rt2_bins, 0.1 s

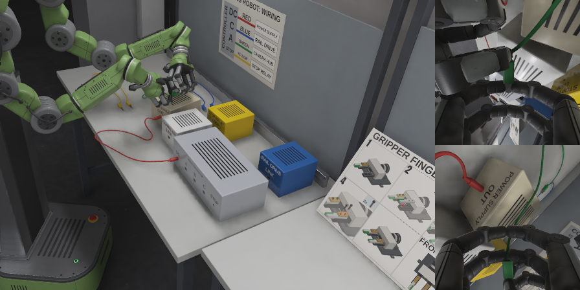R 502 139 945, 44 58 -68, -11 79 60, 0, tips 18 -7 131, 18 5 131, -18 8 130, -18 -10 130. L 564 107 986, 16 -78 -61, 62 56 -55, 3, tips 19 10 130, 18 -9 131, -18 -6 130, -18 6 129. Base. Camera 704 -1273 1726, 0 82 -57, 100 4 7

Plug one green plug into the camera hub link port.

0 128 128 128 128 128 128 254 128 128 128 128 128 128 128 128 128 128 128 128 128 128 128 128 128 128 252 128 130 129 127 125 129 128 126 129 128 130 129 128 128 128
